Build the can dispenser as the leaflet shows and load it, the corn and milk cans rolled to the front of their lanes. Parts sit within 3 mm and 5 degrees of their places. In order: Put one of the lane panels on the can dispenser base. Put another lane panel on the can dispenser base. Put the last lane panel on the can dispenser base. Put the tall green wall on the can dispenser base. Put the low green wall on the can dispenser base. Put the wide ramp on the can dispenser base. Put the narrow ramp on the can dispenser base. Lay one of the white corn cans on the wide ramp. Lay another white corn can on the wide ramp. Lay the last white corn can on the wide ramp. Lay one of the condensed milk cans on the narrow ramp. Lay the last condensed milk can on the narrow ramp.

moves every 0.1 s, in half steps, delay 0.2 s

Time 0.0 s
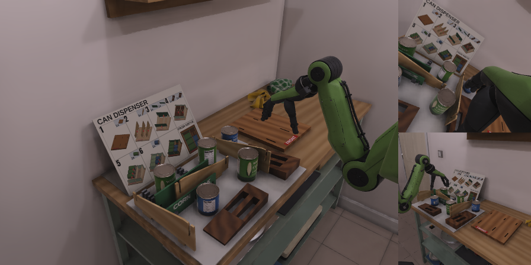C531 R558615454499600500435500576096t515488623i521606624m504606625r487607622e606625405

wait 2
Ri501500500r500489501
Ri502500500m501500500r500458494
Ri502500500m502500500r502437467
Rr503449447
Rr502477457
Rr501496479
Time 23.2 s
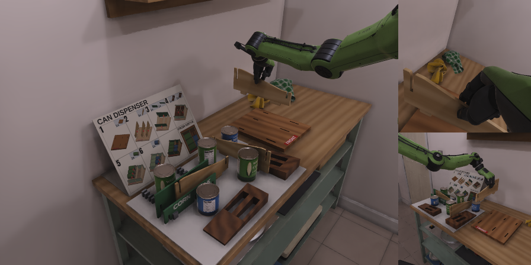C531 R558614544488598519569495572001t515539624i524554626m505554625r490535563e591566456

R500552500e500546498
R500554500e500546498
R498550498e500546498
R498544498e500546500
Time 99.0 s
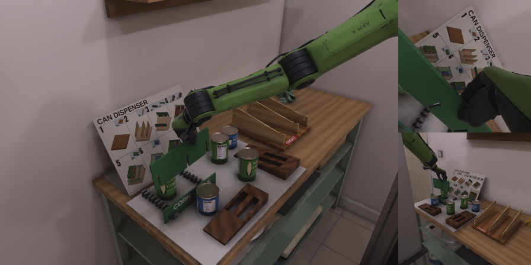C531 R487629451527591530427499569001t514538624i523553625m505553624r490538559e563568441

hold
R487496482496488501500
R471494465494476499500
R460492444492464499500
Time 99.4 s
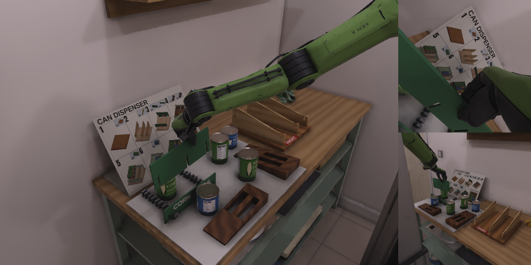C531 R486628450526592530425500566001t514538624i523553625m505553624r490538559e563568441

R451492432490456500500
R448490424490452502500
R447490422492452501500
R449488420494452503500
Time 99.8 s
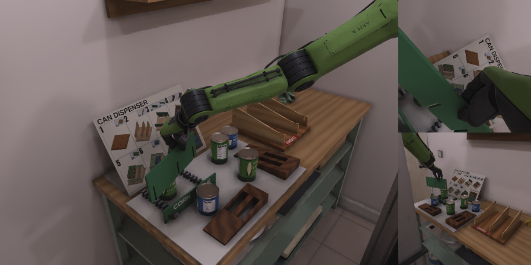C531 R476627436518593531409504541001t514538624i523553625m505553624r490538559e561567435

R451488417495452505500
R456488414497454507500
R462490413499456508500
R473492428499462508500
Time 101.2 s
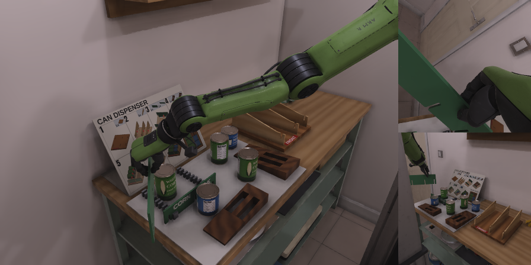C531 R460623406493594532401497486001t514538624i523553625m505553624r490538559e557565421

hold
R502500498
hold
B500500496
B500500485
B500500474
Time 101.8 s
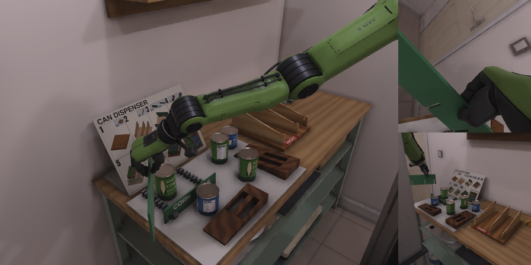C531 R460623406493594532401497486001t514538624i523553625m505553624r490538559e557565420

R499500504 B500500474
B498500487
R499498496 B490500497
B475500501
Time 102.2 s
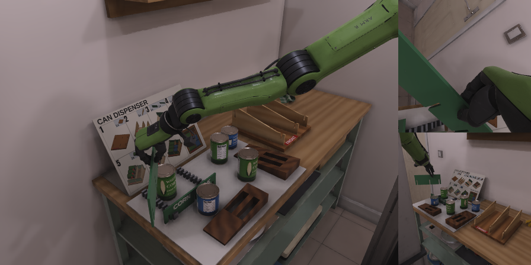C531 R461623420495594533400497492001t514538624i523553625m505553624r490538559e558565427

B460500501
B450500501
B446500500
B450500500
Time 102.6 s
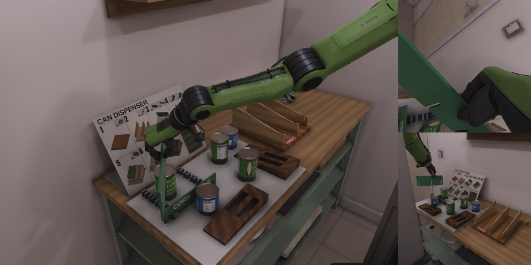C531 R469624427495594533400498492001t514538624i523553625m505553624r490538559e565565434

B460500500
B474500500
B490500499
B499500493
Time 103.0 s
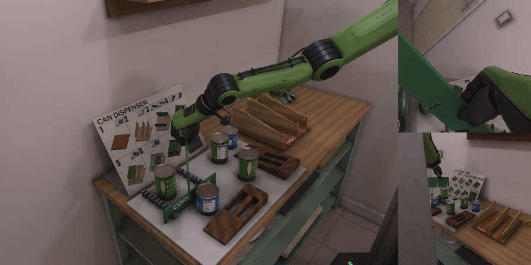C531 R485623443495594532400497492001t514538624i523553625m505553624r490538559e582565450

B501500482
B500500469
R503498508 B500500458
B500500448
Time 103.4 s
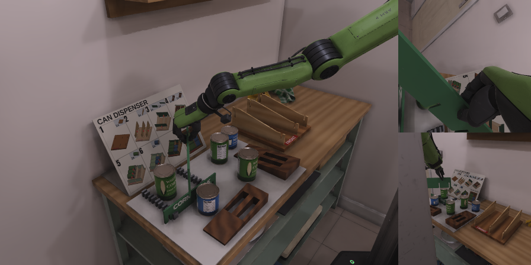C531 R485623452497594533400498497001t514538624i523553625m505553624r490538559e583565456

B500500440
R500500498 B500500433
B501500428
B501500423
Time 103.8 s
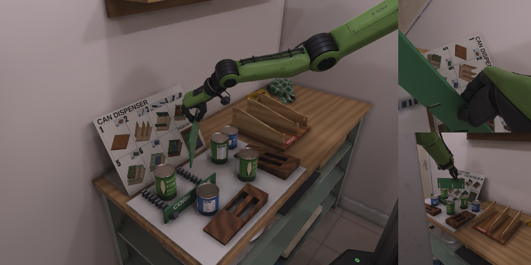C531 R492623483501594533401497511001t514538624i523553625m505553624r490538559e588565469

R500498502 B500500421
B499500420
R502498500 B500500421
B500500424
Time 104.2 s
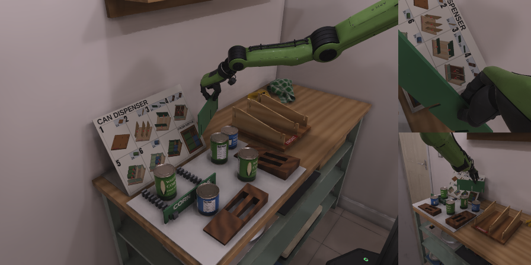C531 R512623533510594532407497537001t514538624i523553625m505553624r490538559e603565497

B500500429
B500500435
R500498498 B500500443
B500500452
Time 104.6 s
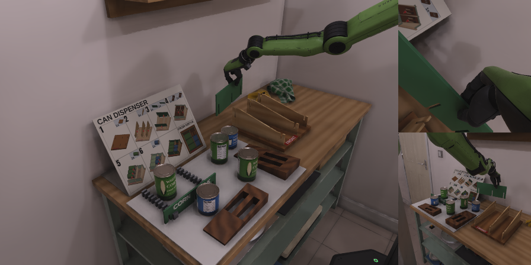C531 R536623566516594529416497554001t514538624i523553625m505553624r490538559e616565511

R499498496 B500500462
B500500473
R497498496 B500500485
R495498495
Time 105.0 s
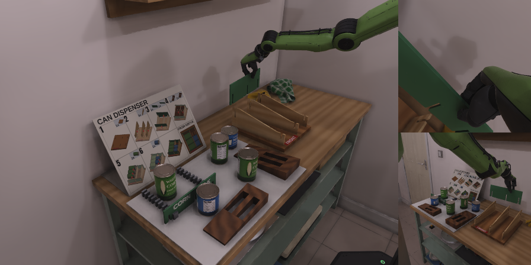C531 R556623586519594527424497565001t514538624i523553625m505553624r490538559e630565521

hold
hold
hold
hold
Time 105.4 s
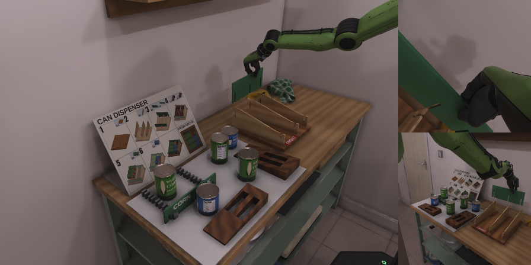C531 R558623587520594526425497566001t514538624i523553625m505553624r490538559e632565523

R485496482498496502500
R468494469496494503500
R473494474
hold
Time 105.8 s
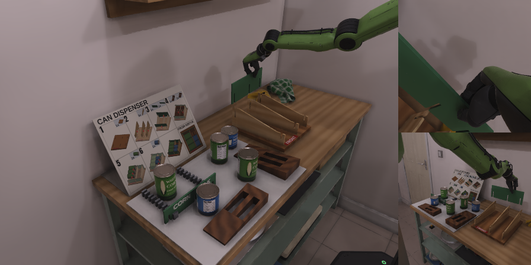C531 R555623584518595526423497564001t514538624i523553625m505553624r490538559e630565522

hold
hold
hold
hold
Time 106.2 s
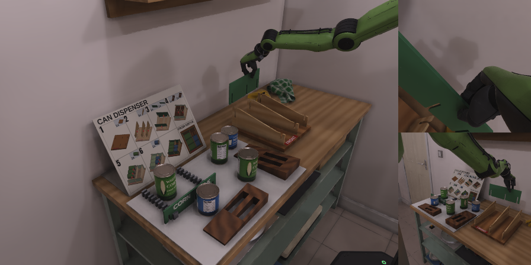C531 R554622583518595525423498564001t514538624i523553625m505553624r490538559e630565521

hold
R500500500
R502500500
hold
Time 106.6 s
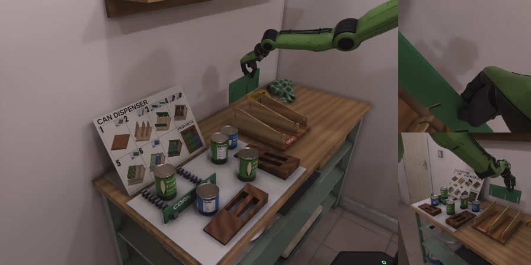C531 R553622583518595525423498564001t514538624i523553625m505553624r490538559e630565521

hold
hold
B500500496
B500500486
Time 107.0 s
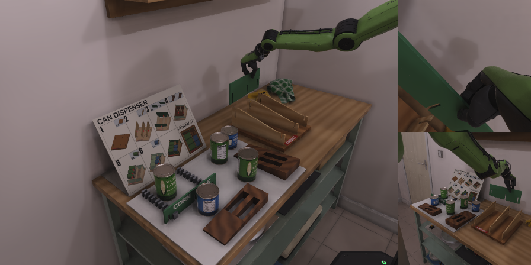C531 R554622583518595526423498564001t514538624i523553625m505553624r490538559e630565521

B500500477
R502500502 B500500479
R500498500
hold
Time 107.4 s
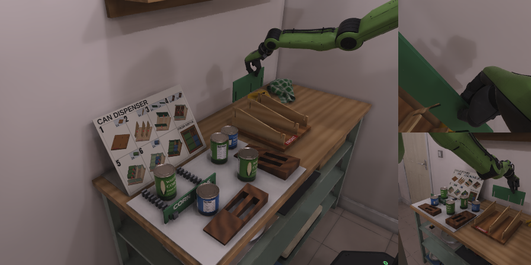C531 R562622590519595525426498568001t514538624i523553625m505553624r490538559e635565524

hold
hold
R500500500
hold
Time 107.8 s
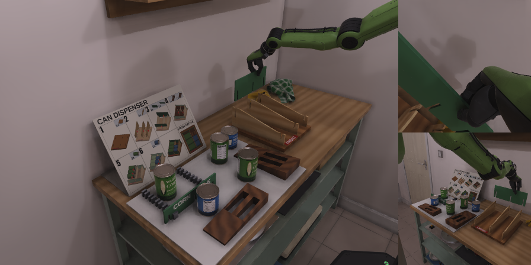C531 R562622590519595525426498568001t514538624i523553625m505553624r490538559e635565524

hold
hold
hold
R498504498
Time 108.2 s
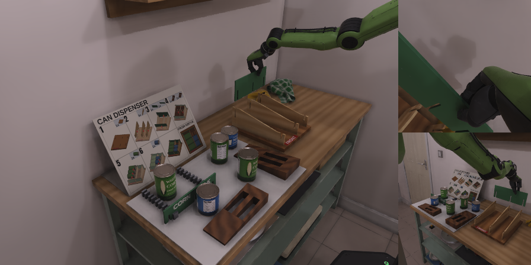C531 R562622590519595524426498568001t514538624i523553625m505553624r490538559e635565524

R498508498498500502500
R498508498
hold
hold
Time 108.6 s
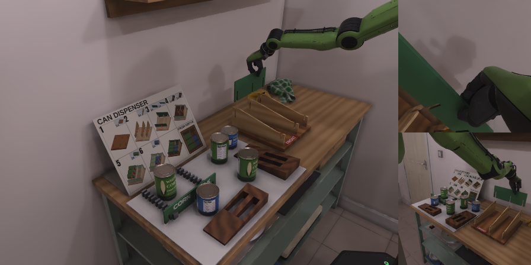C531 R562624590519595524426497568001t514538624i523553625m505553624r490538559e634565524

hold
R498506500500498502500
R498512502
R498510500
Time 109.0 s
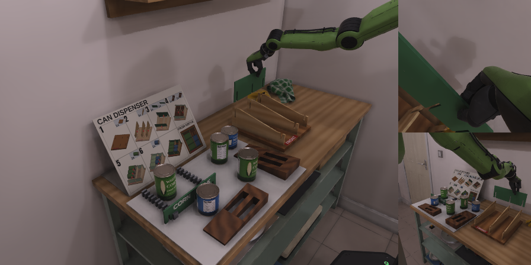C531 R561624590518595524426497567001t514538624i523553625m505553624r490538559e634565524

hold
hold
hold
R500502500
R500516500e498516500
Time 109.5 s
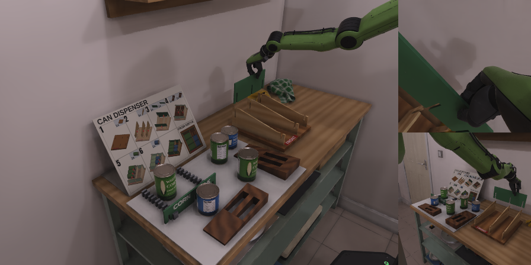C531 R561626590518595524426497567001t514538624i523553625m505553624r490538559e633564524

R500532500e498534500
R500548500e496542499
R498552500e494540499
R498552498e496542499
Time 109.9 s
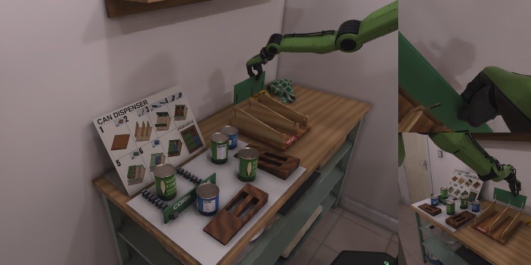C531 R562631590518595524426497567001t514538624i523553625m505553624r490538559e633570524

R498544498e498544498
R498534498e502544502
R500518498e502532502
Re500512502
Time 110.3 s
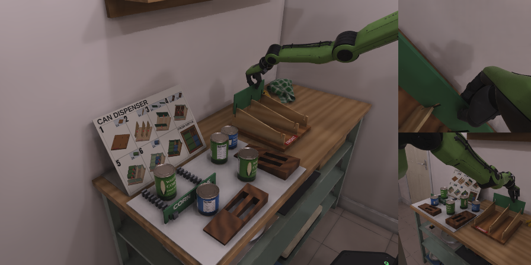C531 R561641590517596524426497567001t514538624i523553625m505553624r490538559e633580524

hold
hold
hold
hold
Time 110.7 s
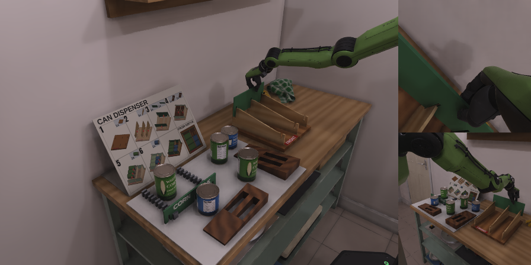C531 R561643590518595524426497567001t514538624i523553625m505553624r490538559e634581524

hold
hold
R500502500
hold
R498502498e498504500
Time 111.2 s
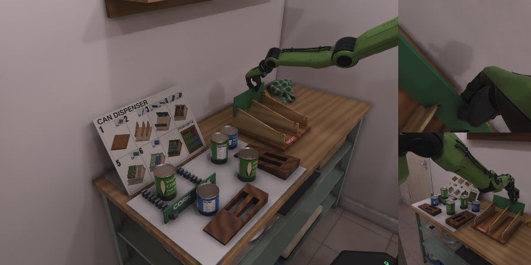C531 R561643590518595524426497567001t514538624i523553625m505553624r490538559e634581524

R498504498e498508500
R500504498e498506500
R500504500e498504500
R500506500e498504500
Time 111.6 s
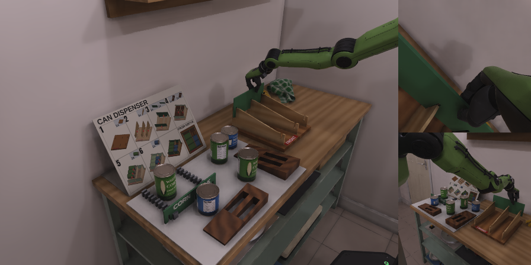C531 R561644590518595524426497567001t514538624i523553625m505553624r490538559e633582524

R500506500e498506500
R498506498e498506500
R500508498e498508500
R500508498e498508500
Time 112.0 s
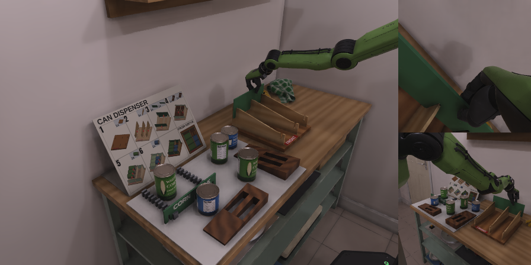C531 R561645590518595524426497567001t514538624i523553625m505553624r490538559e633583524

R500508500e498508500
R500508500e498508500
R500508498e498510500
R500510498e498510500
